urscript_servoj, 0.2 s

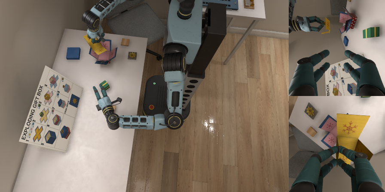R joints 86 1 -81 66 73 -105 15, 520 3 1043, 7 -21 -98, 68 73 -10, 0, tips 19 -3 130, 19 8 131, -19 6 130, -19 -5 130. L joints -21 47 19 99 -53 62 92, 454 318 1000, 55 -81 -20, -6 20 -98, 35, tips 18 26 131, 19 -26 131, -19 -26 131, -19 26 131. Torso joints 756. Base. Camera 165 760 2118, 3 -37 -93, -99 -13 2
servoj([1.4949, 0.0155, -1.4099, 1.1487, 1.2698, -1.8361, 0.2593]) # right
rq_move(255) # right
set_thumb([0.019, -0.003, 0.130]) # right
set_index([0.019, 0.008, 0.131]) # right
set_middle([-0.019, 0.006, 0.130]) # right
set_ring([-0.019, -0.005, 0.130]) # right
servoj([-0.3675, 0.8188, 0.3354, 1.7345, -0.9239, 1.0863, 1.6000]) # left
rq_move(175) # left
set_thumb([0.018, 0.026, 0.131]) # left
set_index([0.019, -0.026, 0.131]) # left
set_middle([-0.019, -0.026, 0.131]) # left
set_ring([-0.019, 0.026, 0.131]) # left
set_torso([0.756])
set_base([0.000, 0.000, 0.0000])

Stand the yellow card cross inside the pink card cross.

servoj([1.4965, 0.0115, -1.4116, 1.1399, 1.2658, -1.8366, 0.2642]) # right
set_thumb([0.019, 0.011, 0.122]) # right
set_index([0.019, -0.013, 0.119]) # right
set_middle([-0.019, -0.013, 0.119]) # right
set_ring([-0.019, 0.013, 0.120]) # right
set_base([0.000, 0.000, 0.0002])
